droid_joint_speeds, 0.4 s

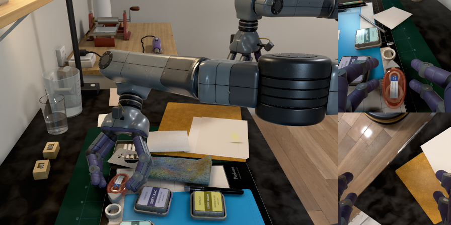R joints 91 19 -84 94 92 -96 -14, 613 67 851, 0 0 -100, 0 100 0, 151, tips 22 -87 176, 22 87 176, -22 87 176, -22 -87 176. L joints 96 58 -107 62 -122 108 29, 586 648 789, -40 63 -67, 86 51 -3, 60, tips 22 39 176, 22 -40 176, -22 -39 176, -22 39 176. Torso joints 447. Camera 113 980 1267, 60 -65 -47, -74 -68 0

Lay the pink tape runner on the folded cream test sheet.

[0.00, 0.00, 0.00, 0.00, 0.00, 0.00, 0.00, 0.00, 0.000, 0.000, 0.000, 0.000, 0.000, 0.000, 0.000, 0.000, 0.000, 0.000, 0.000, 0.000, 0.00, 0.00, 0.00, 0.00, 0.00, 0.00, 0.00, 0.70, 0.000, -0.029, 0.000, 0.000, 0.025, 0.000, 0.000, 0.027, -0.001, 0.000, -0.025, 0.000, 0.000]
